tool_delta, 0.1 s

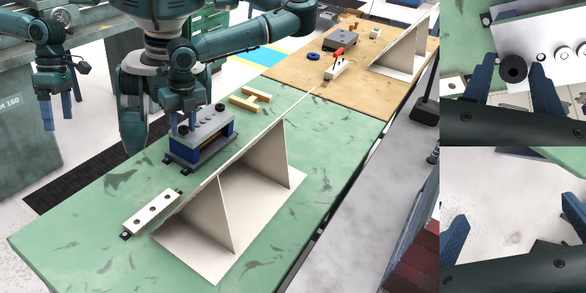R -382 498 696, 2 94 -35, 4 -35 -94, 104. L -73 529 720, 0 100 0, 88 0 47, 38. Base. Camera 644, 3 63 78, 100 -5 0

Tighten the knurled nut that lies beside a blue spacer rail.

R500500500 L500500500501500444500 B500500500
